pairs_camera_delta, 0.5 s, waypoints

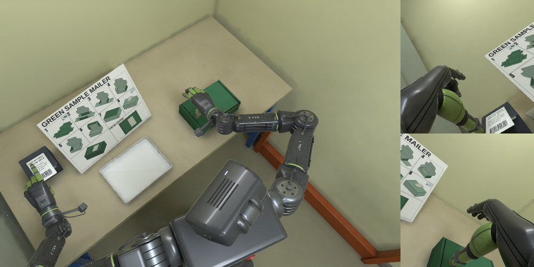R -39 -122 1260, -37 -2 93, -45 -87 -19, 96, tips 15 -9 124, 21 103 125, 4 103 125, -13 102 121, -28 102 104. L -595 165 1093, -52 -42 74, 20 78 59, 71, tips 15 12 123, 16 -105 124, 6 -43 74, -10 -40 66, -21 -39 59. Base. Camera 1280, 8 -44 -89

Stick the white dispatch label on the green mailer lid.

R: position x=+0 y=+0 z=+0 thumb thumb_x=+0 thumb_y=-1 thumb_z=+0 index index_x=+0 index_y=+1 index_z=+0 middle middle_x=+0 middle_y=+0 middle_z=+0 ring ring_x=+0 ring_y=+0 ring_z=+0 little little_x=+0 little_y=+0 little_z=+0 | L: position x=-6 y=+15 z=+50 rotation rx=+2.8 ry=-1.3 rz=+0.9 grip=-21 thumb thumb_x=+0 thumb_y=-14 thumb_z=+1 index index_x=-1 index_y=+19 index_z=+1 middle middle_x=+0 middle_y=+0 middle_z=+0 ring ring_x=+0 ring_y=+0 ring_z=+0 little little_x=+0 little_y=+0 little_z=+0 | base forward=+0 left=+0 turn_left=+0.0
